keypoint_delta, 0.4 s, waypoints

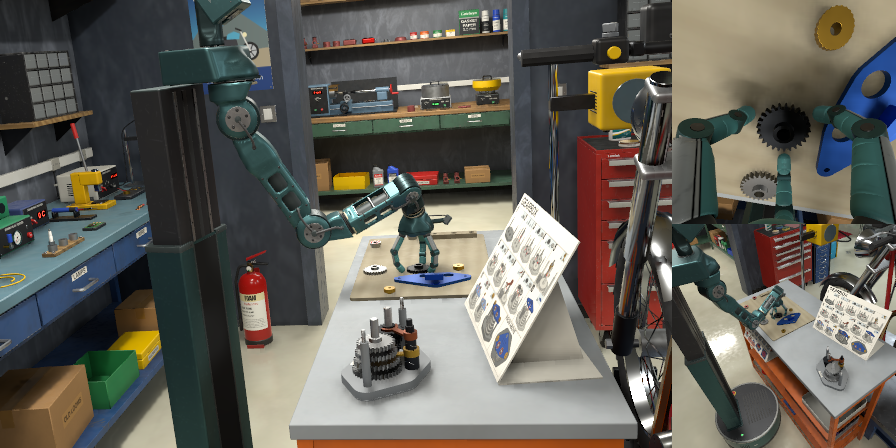R 176 609 1915, 0 100 0, -35 0 -94, 77, tips 0 -47 153, 40 23 152, -40 23 152. Base. Camera 633, -2 24 97, 100 9 0

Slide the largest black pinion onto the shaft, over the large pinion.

R500501500491501478508501522t500511500i490494500m508495501 B500500500
